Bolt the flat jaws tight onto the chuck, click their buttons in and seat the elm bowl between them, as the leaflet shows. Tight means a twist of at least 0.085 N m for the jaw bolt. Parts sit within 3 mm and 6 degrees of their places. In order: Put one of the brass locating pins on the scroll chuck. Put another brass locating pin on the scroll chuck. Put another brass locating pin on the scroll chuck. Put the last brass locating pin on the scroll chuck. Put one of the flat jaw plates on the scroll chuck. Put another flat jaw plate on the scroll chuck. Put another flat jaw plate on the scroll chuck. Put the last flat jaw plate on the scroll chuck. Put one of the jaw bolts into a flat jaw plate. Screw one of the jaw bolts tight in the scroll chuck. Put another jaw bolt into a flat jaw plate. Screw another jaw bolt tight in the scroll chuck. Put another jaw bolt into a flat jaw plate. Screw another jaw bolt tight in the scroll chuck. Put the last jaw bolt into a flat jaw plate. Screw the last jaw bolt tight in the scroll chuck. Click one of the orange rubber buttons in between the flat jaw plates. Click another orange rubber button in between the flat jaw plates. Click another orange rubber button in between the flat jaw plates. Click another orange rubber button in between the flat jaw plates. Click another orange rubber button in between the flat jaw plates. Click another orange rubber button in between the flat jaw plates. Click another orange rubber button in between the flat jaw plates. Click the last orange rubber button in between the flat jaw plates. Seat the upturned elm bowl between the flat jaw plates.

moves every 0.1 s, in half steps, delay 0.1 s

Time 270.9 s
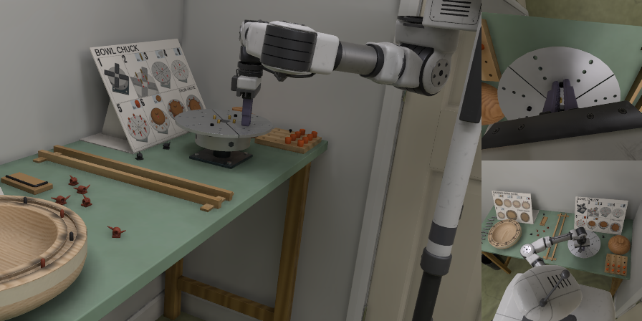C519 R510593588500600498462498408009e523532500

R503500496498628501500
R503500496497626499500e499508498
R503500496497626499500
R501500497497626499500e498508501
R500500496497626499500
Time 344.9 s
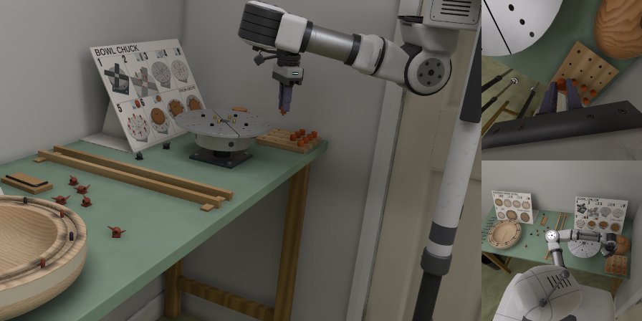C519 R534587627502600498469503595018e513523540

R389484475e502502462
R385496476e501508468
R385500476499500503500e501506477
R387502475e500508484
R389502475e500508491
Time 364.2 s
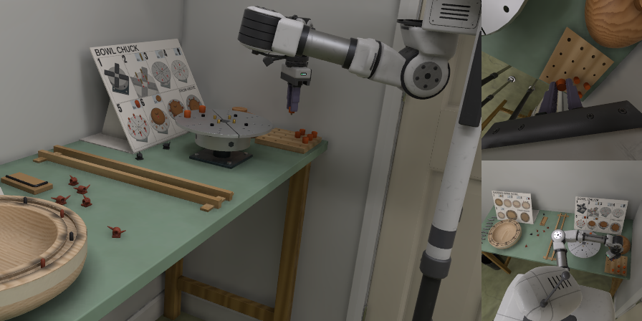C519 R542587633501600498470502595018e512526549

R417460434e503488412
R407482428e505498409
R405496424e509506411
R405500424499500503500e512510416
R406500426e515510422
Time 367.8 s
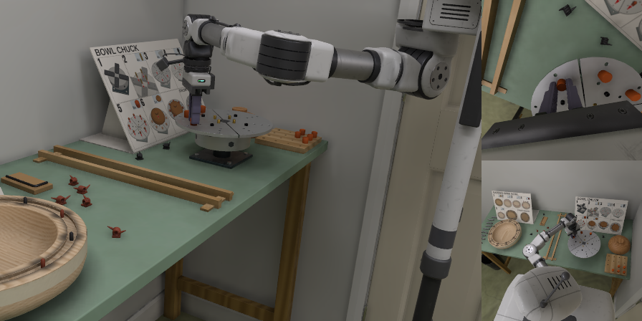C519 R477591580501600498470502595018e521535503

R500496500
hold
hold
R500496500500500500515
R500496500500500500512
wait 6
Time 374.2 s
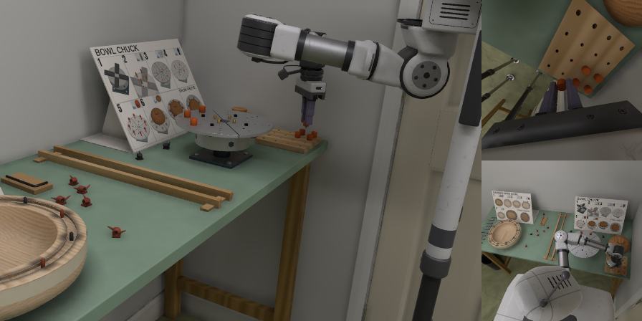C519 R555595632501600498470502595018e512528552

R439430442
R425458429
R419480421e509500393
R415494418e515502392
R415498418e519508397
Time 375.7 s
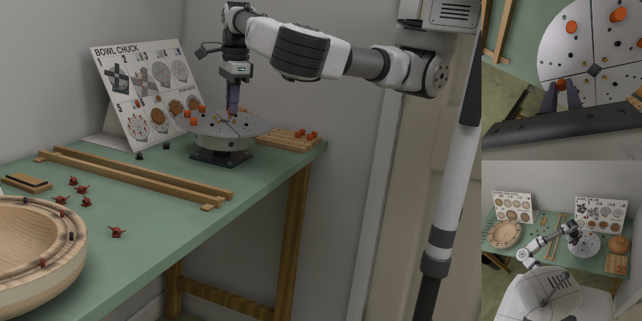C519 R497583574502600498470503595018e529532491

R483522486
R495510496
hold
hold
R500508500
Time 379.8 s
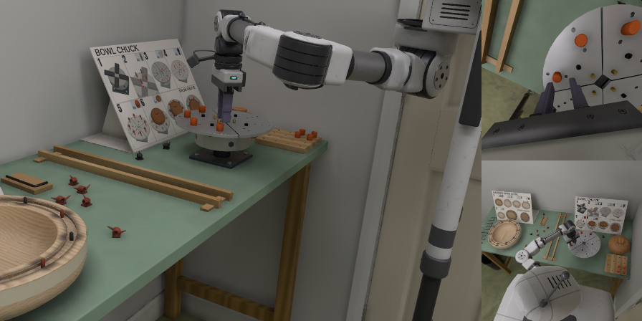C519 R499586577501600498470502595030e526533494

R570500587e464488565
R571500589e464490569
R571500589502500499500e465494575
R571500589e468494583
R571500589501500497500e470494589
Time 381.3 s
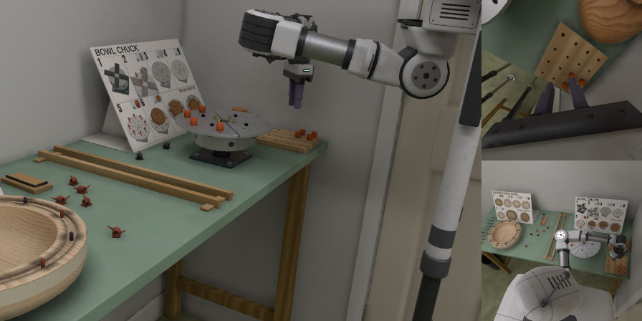C519 R549593644502600497470503595030e514532564

R518576520
R506560508
R501532502
R500512500
hold
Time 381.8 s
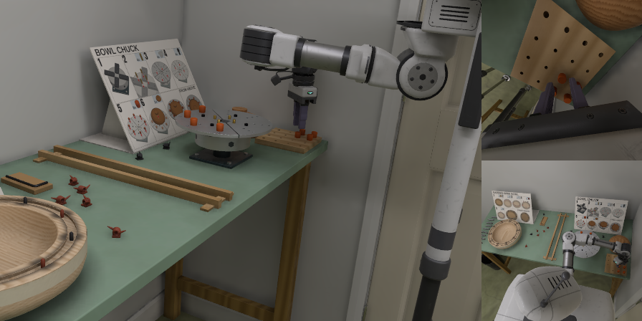C519 R553607648502600497470503595030e514539568

R500500500
R500502500
R500512500
R500522500
R501530502
R501528502
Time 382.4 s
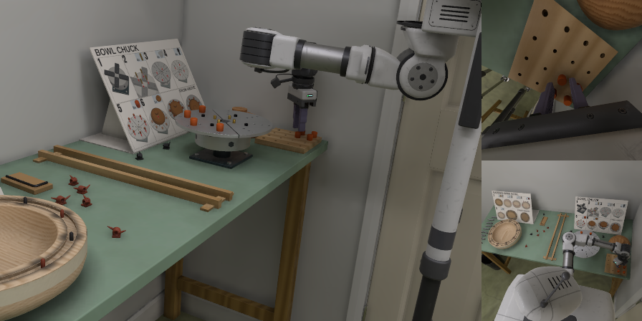C519 R553610648502600497470503595030e514541568

R500518500
hold
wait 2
R500500500500500500470
hold
hold
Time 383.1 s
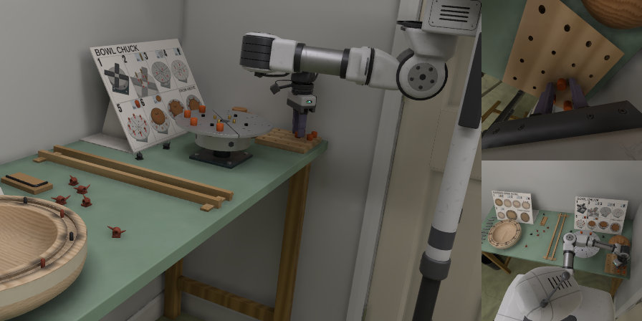C519 R553613648502600497470503595030e514542568

hold
hold
hold
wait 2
R500484500
R500464500e499476498
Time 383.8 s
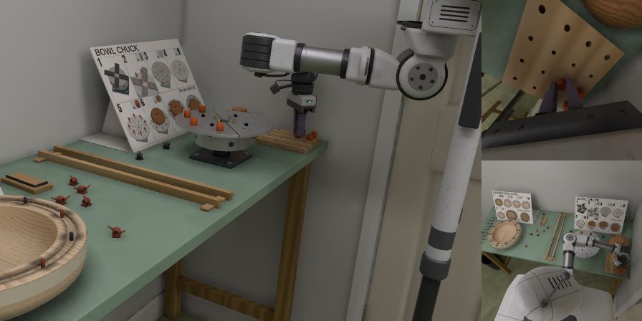C519 R553613648502600497470503595018e514542568

R496436497e501460493
R495416491e499452485
R488406477e496452468
R476396460
R464414438
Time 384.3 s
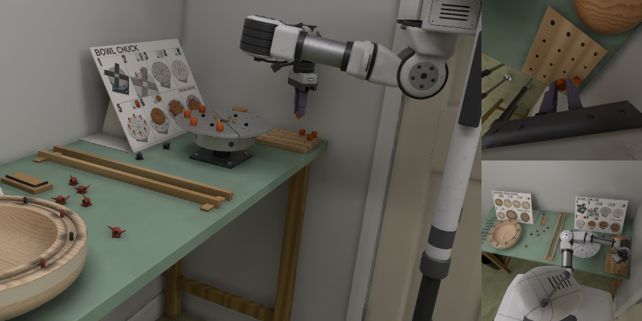C519 R550592643502600498470503595018e513530562

R452436419e491470403
R443466406500500500500e494486392
R440486401e498498383
R440496396e506506381
R440500396498500501500e514508381
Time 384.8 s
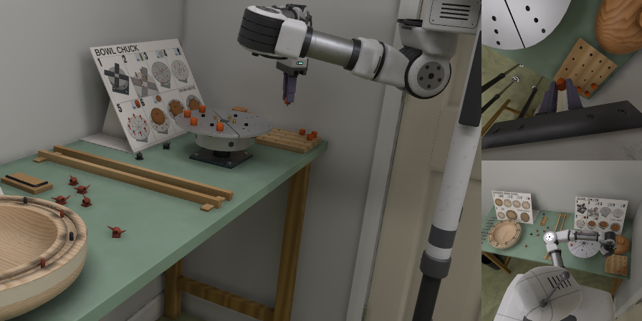C519 R537582620502600498470502595018e513527534

R438500397e521512382
R438500397e529510385
R437500395e537510387
R440502396e543514393
R441504398499500503500e547514402
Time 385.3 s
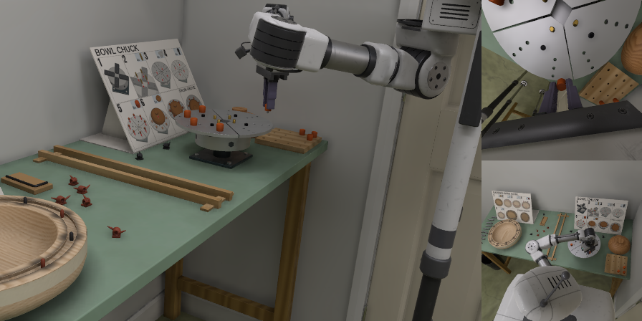C519 R522583593502600498470503595018e521530504

R444506405e548512415
R457518428
R472528456
R487522480
hold
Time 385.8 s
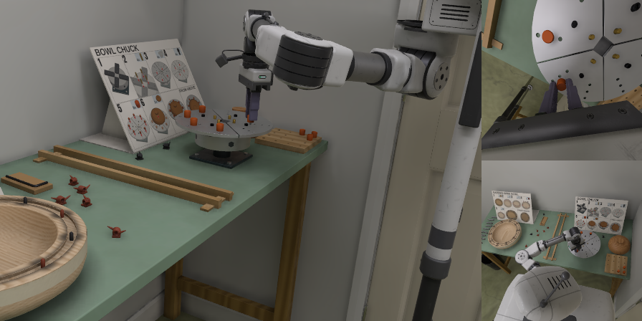C519 R513587577502600498470503595018e529535490

hold
R501500502
hold
hold
R499506498
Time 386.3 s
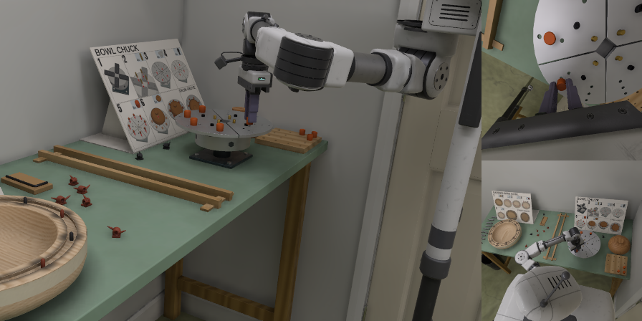C519 R513587577502600497470503595018e529535490

R499514498
R499516498
R500512500
R500508500
R500508500
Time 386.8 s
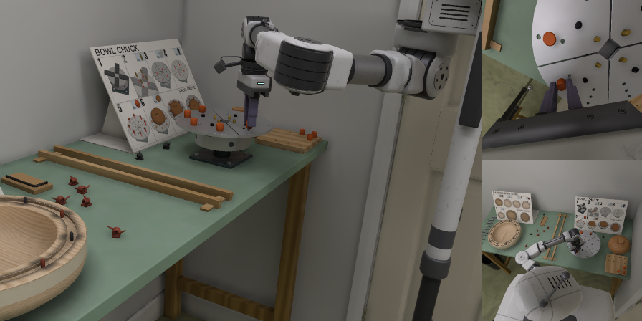C519 R513590577502600497470503595018e529537490

hold
hold
hold
R500504500
R500508500
R500510500
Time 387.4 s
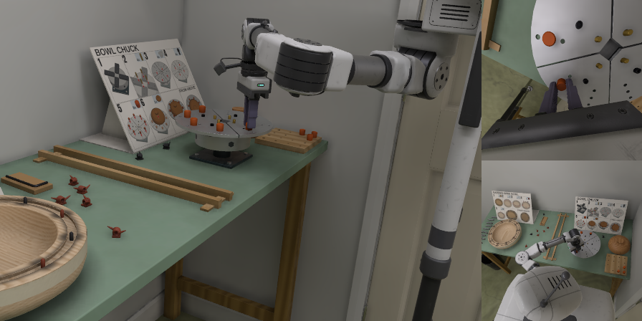C519 R513591577502600497470503595018e529537490

R500510500
hold
R500512500
hold
hold
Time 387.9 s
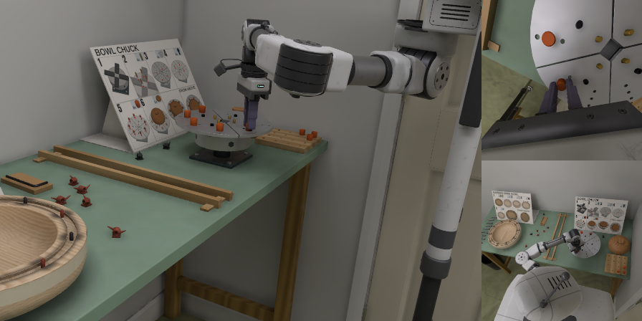C519 R513591577501600498470503595018e529538490

R500504500
R500498500
R500496500
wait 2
R500496500500500500515
R500496500500500500512
hold
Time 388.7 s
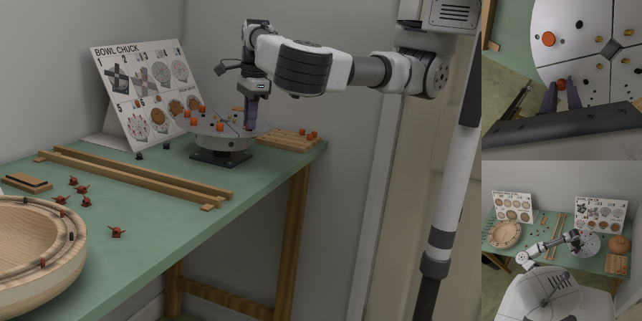C519 R513591577502600498470503595018e529538490

hold
hold
hold
hold
hold
R506484506e497486506
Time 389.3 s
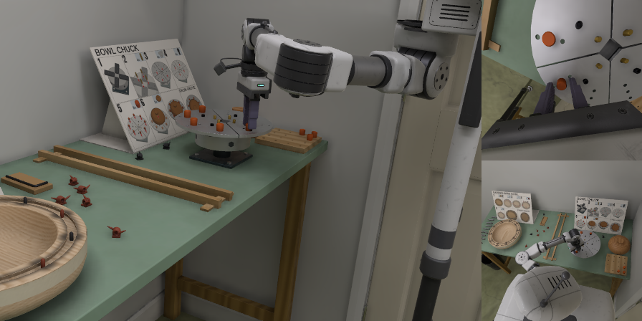C519 R513591577502600498470503595030e529537490

R513470516e493474513
R531474540
R551490566
R562496582
R567498587499500498500e456486583
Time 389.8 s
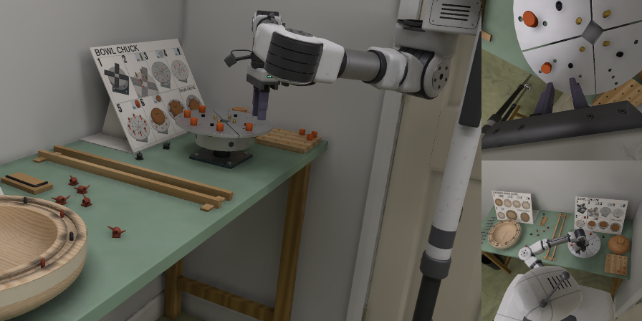C519 R521586589501600497470503595030e523533500

R568500588e459482592
R568500588e463486600
R568500588502500499500e469490603
R568500588e474492605
R567500587e482492610
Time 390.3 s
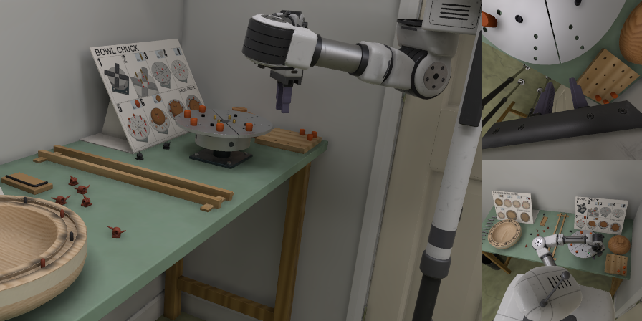C519 R538586612501600497470503595030e514530526

R567500587e489492615
R567504587499500498500e494492612
R567512587e501498611
R565526583e506512608
R559544575e511522601
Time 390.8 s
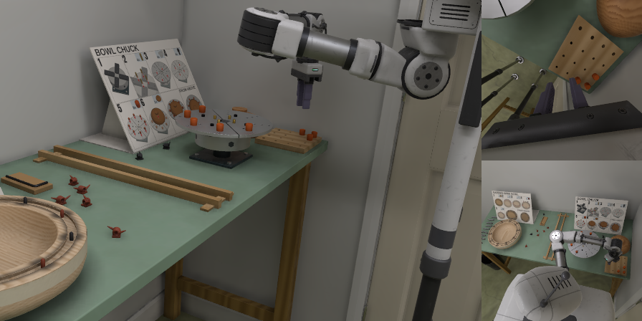C519 R555589634501600497470504595030e513529556

R546564560e510532578
R531578540e508538553
R516574521e503538528
R506558508e501526511
R501530502e501512502
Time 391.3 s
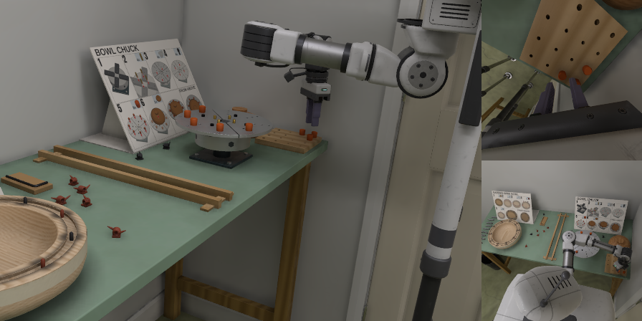C519 R562605643501600497470503595030e514537569

R499512498e499510498
Re499504498
hold
hold
hold
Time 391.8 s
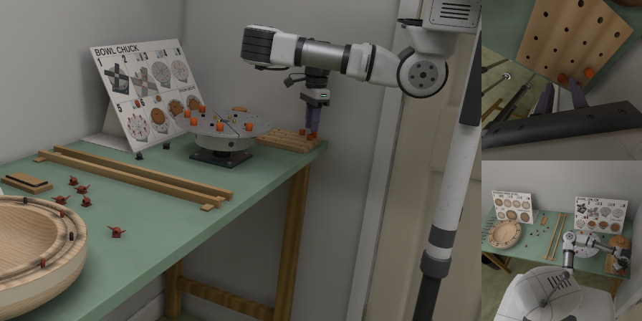C519 R562607643501600497470503595030e514538568

R500508500
R500516500
R500522500
R500522500
R500522500
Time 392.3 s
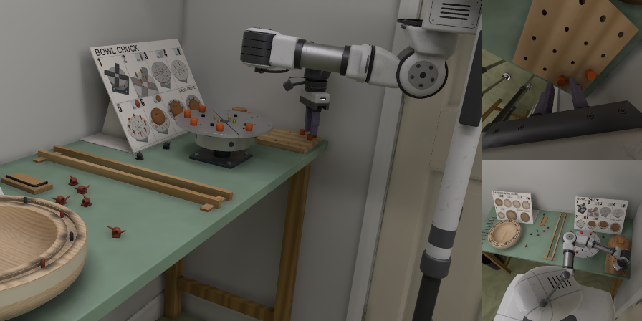C519 R562611643501600497470503595030e514540569

R500520500
R500512500
hold
R498500501
hold
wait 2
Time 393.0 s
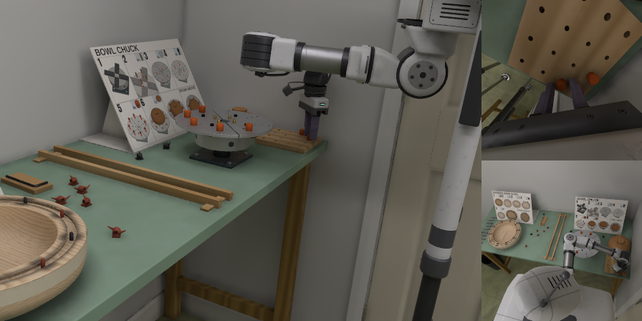C519 R561614643501600497470503595030e514542569

R500500500500500500470
hold
hold
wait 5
R500484500
R500466500e501476497
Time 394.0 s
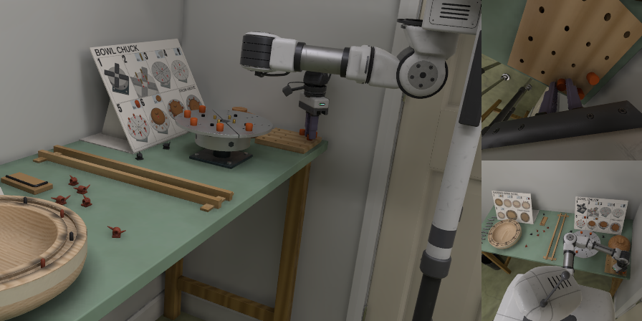C519 R561613643501600497470503595018e514542569

R498442496e499464494
R496424493e498462488
R487406484e496450471
R475406470e495452457
R458414452e491462432
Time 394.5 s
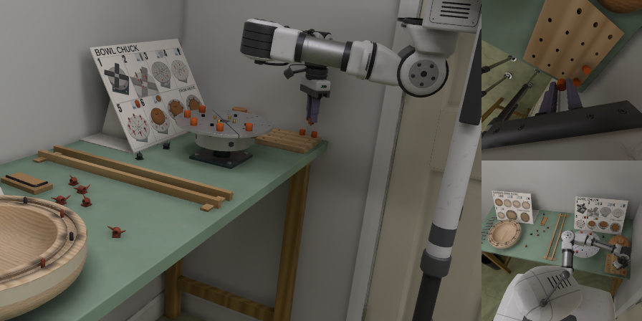C519 R560596641501600498470503595018e514531563

R445430436e489472413
R436460423e492484396
R428480416e497494388
R426494413500500500500e502506385
R426498413e508510384
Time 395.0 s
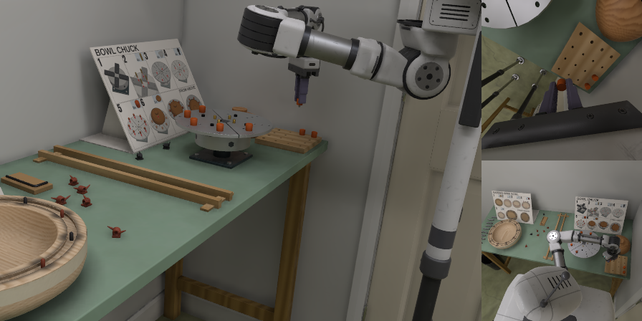C519 R545583623502600497470503595018e512528537

R426500413e516512389
R426502413499500503500e522512393
R427504414e527514402
R432508421e529514414
R451520442
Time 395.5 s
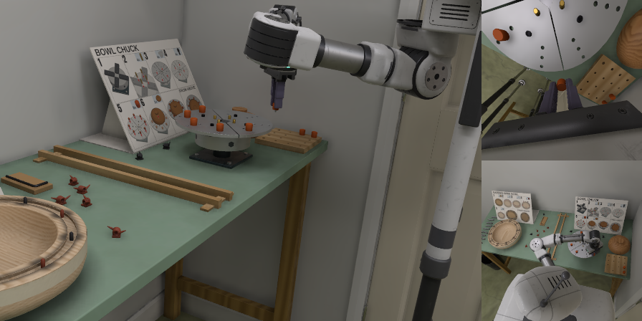C519 R527583601501600498470503595018e518531510

R470530466
R488524486
R495510496
hold
hold
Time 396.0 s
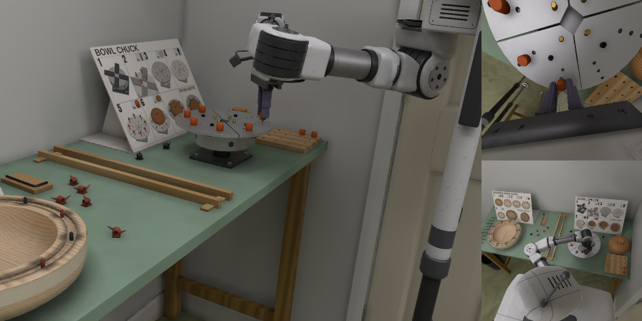C519 R521588594502600497470503595018e520534505

R500504500
R497508499
R497510499
R499510498
R500510500
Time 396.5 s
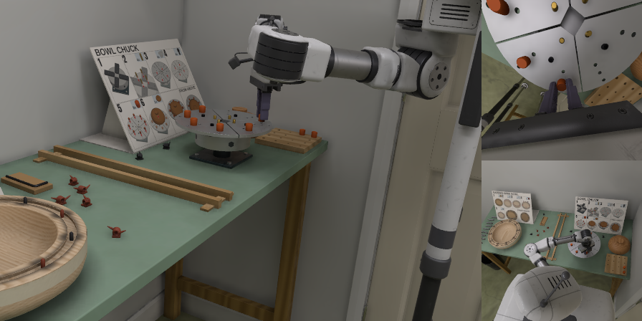C519 R521590594502600497470503595018e520535505

R500508500
hold
R500502500
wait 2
R500504500
R500508500
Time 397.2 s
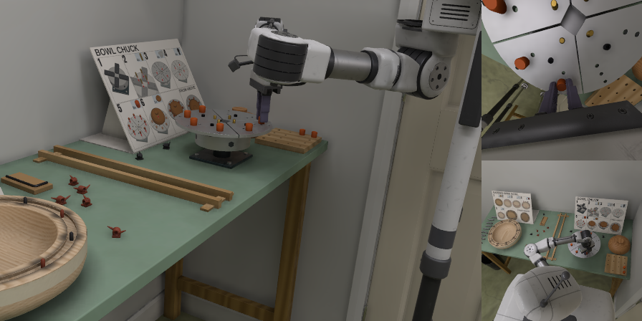C519 R521591594502600497470503595018e520536505

R500510500
R500510500
hold
R500510500
hold
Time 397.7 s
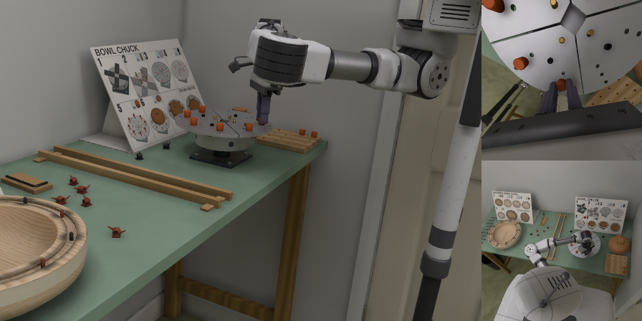C519 R521591594501600498470503595018e520536505

hold
R500502500
R500496500
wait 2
R500496500500500500514
R500496500500500500512
hold
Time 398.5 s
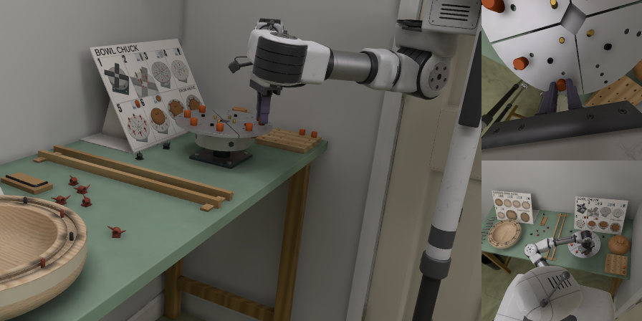C519 R521591594502600497470503595018e520536505

hold
hold
hold
hold
hold
R503482505
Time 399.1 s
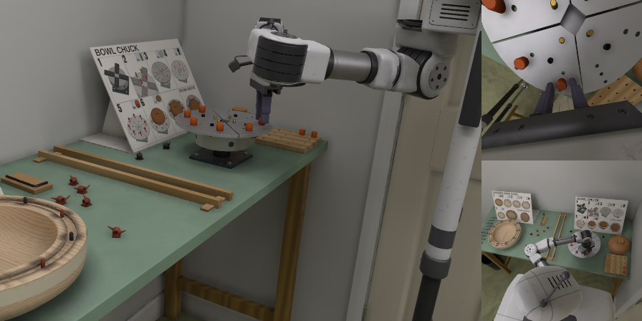C519 R521591594502600497470503595030e520536505

R509468516500498500500e495474516
R525470543500492500500
R543484572500484500500
R555496591500474500500e470482600
R558500596500468500500e474482607
